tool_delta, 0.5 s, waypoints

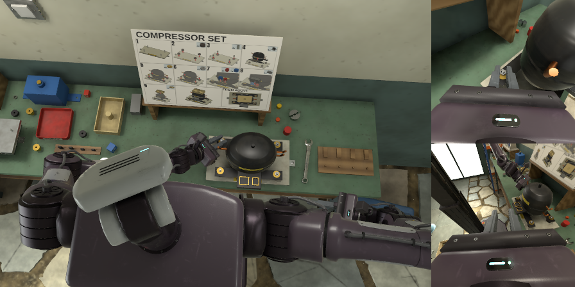R 274 1089 171, -88 40 23, 26 0 97, 24. L 22 1282 446, 67 53 53, 62 0 -78, 13. Base. Camera 1339, 0 95 32, 100 0 0

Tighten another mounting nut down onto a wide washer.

R500500500 L500499501467500520487 B500500500
